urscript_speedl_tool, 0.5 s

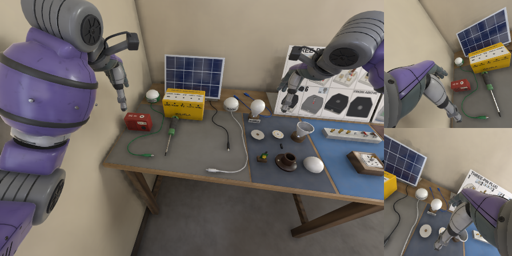R 290 281 406, -8 100 3, 31 0 95, 96, tips 15 -12 123, 21 106 124, 4 106 125, -13 107 122. L -193 244 368, 0 100 0, 28 0 -96, 96, tips 15 12 123, 21 -106 124, 4 -106 125, -13 -107 122. Base. Camera 488, 0 72 69, 100 0 0

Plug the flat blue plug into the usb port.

speedl(in_tool([0.000, 0.000, 0.000, 0.00, 0.00, 0.00]), a=5) # right
rq_move(0) # right
set_thumb([0.000, 0.000, 0.000]) # right
set_index([0.000, 0.000, 0.000]) # right
set_middle([0.000, 0.000, 0.000]) # right
set_ring([0.000, 0.000, 0.000]) # right
speedl(in_tool([0.000, 0.000, 0.000, 0.00, 0.00, 0.00]), a=5) # left
rq_move(0) # left
set_thumb([0.000, 0.000, 0.000]) # left
set_index([0.000, 0.000, 0.000]) # left
set_middle([0.000, 0.000, 0.000]) # left
set_ring([0.000, 0.000, 0.000]) # left
set_base([0.068, -0.114, 0.215])
